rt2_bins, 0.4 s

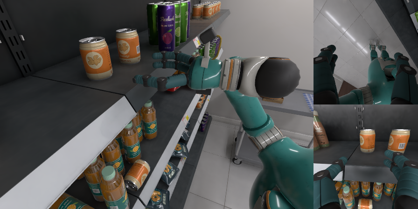R 485 -227 440, 76 -64 -2, -64 -76 5, 84, tips 0 -51 146, 12 50 147, -12 50 147. L 382 242 144, 0 0 -100, 0 -100 0, 126, tips 0 75 145, 12 -74 147, -12 -74 147. Camera 588 118 578, -26 -80 -54, -94 34 -5

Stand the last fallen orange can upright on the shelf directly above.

0 104 152 70 110 170 159 82 128 128 128 128 128 128 128 128 128 128 128 128 128 128 128 0 128 128 128 128 128 128 128 128 128
